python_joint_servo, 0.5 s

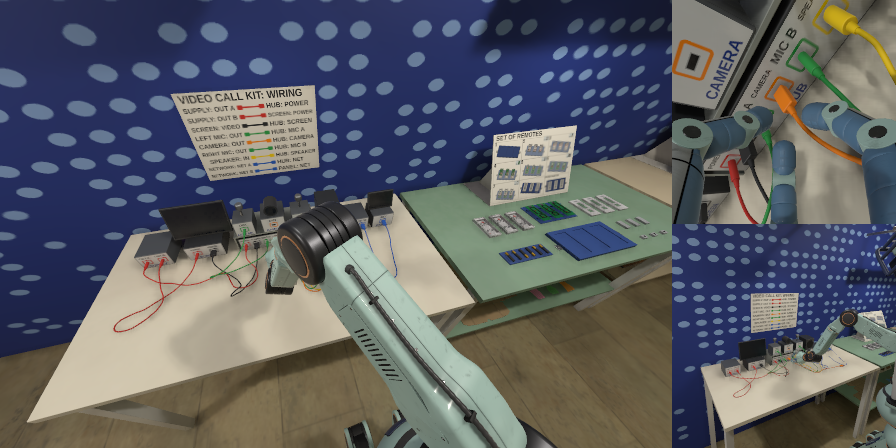R joints -29 54 95 37 -46 160, 652 270 64, 90 4 -43, -43 -3 -90, 24, tips 0 -18 147, 20 12 148, -16 9 147. Torso joints 277. Base. Head -14 44. Camera 53 190 731, 70 -17 -69, -24 -97 0
arm.servo_j([-0.509, 0.941, 1.662, 0.649, -0.799, 2.786])
arm.gripper.move(0.024)
arm.move_thumb(0.000, -0.018, 0.147)
arm.move_index(0.020, 0.012, 0.148)
arm.move_middle(-0.016, 0.009, 0.147)
torso.move(0.277)
base.move(0.000, 0.000, 0.000)
head.move(-0.244, 0.767)

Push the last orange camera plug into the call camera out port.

arm.servo_j([-0.662, 0.710, 1.985, 1.204, -0.895, 2.737])
arm.gripper.move(0.020)
arm.move_index(0.016, 0.009, 0.147)
arm.move_middle(-0.016, 0.009, 0.146)
